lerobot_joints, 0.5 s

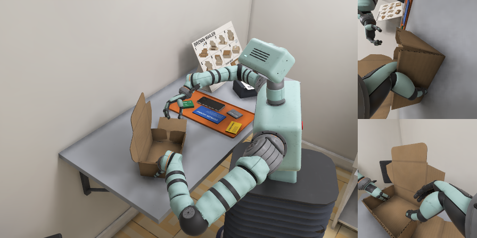R joints 41 69 -31 119 102 -43 51, 474 -127 141, -18 74 -65, 95 31 9, 33, tips 13 16 104, 17 62 106, 4 62 105. L joints 51 59 -54 121 61 -53 -2, 489 117 19, 50 6 -86, -16 99 -2, 4, tips 14 -25 104, 20 -40 105, 3 -43 105. Torso joints 205. Base. Camera 133 1171 1098, 19 -79 -59, -97 -24 0
{"right_j1.pos": 41.0, "right_j2.pos": 68.6, "right_j3.pos": -31.4, "right_j4.pos": 118.7, "right_j5.pos": 102.3, "right_j6.pos": -42.5, "right_j7.pos": 50.7, "right_grip.pos": 41, "right_thumb_x.pos": 13.0, "right_thumb_y.pos": 16.4, "right_thumb_z.pos": 104.4, "right_index_x.pos": 17.4, "right_index_y.pos": 62.1, "right_index_z.pos": 105.5, "right_middle_x.pos": 3.5, "right_middle_y.pos": 62.2, "right_middle_z.pos": 105.3, "left_j1.pos": 50.6, "left_j2.pos": 59.4, "left_j3.pos": -54.1, "left_j4.pos": 120.7, "left_j5.pos": 60.5, "left_j6.pos": -53.3, "left_j7.pos": -2.2, "left_grip.pos": 5, "left_thumb_x.pos": 13.6, "left_thumb_y.pos": -24.6, "left_thumb_z.pos": 104.3, "left_index_x.pos": 20.5, "left_index_y.pos": -40.3, "left_index_z.pos": 104.9, "left_middle_x.pos": 3.0, "left_middle_y.pos": -42.5, "left_middle_z.pos": 104.8, "t1.pos": 204.5, "forward.pos": 0.0, "left.pos": 0.0, "turn_left.pos": 0.0}

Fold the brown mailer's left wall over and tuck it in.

{"right_j1.pos": 35.5, "right_j2.pos": 65.4, "right_j3.pos": -23.8, "right_j4.pos": 114.2, "right_j5.pos": 109.4, "right_j6.pos": -43.1, "right_j7.pos": 20.1, "right_grip.pos": 41, "right_thumb_x.pos": 13.2, "right_thumb_y.pos": 16.1, "right_thumb_z.pos": 104.4, "right_index_x.pos": 17.4, "right_index_y.pos": 62.3, "right_index_z.pos": 105.6, "right_middle_x.pos": 3.4, "right_middle_y.pos": 62.4, "right_middle_z.pos": 105.7, "left_j1.pos": 50.4, "left_j2.pos": 59.1, "left_j3.pos": -54.4, "left_j4.pos": 120.3, "left_j5.pos": 60.2, "left_j6.pos": -53.5, "left_j7.pos": -2.2, "left_grip.pos": 0, "left_thumb_x.pos": 14.5, "left_thumb_y.pos": -43.7, "left_thumb_z.pos": 98.1, "left_index_x.pos": 16.4, "left_index_y.pos": -27.3, "left_index_z.pos": 98.9, "left_middle_x.pos": 3.7, "left_middle_y.pos": -36.3, "left_middle_z.pos": 101.4, "t1.pos": 204.3, "forward.pos": 0.0, "left.pos": 0.0, "turn_left.pos": 0.0}
